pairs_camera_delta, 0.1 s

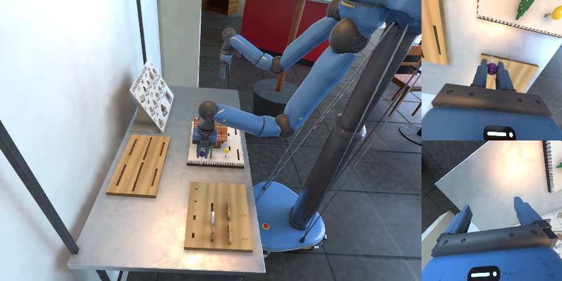R 85 -412 1471, -7 76 65, -33 59 -73, 94. L -37 58 1020, -12 76 64, 99 9 8, 23. Base. Camera 872, 7 -76 -65

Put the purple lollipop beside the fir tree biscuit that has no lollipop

R: position x=+0 y=+0 z=+0 | L: position x=+11 y=-47 z=+19 rotation rx=-0.6 ry=-1.3 rz=+2.3 grip=-22 | base forward=+0 left=+0 turn_left=+0.0
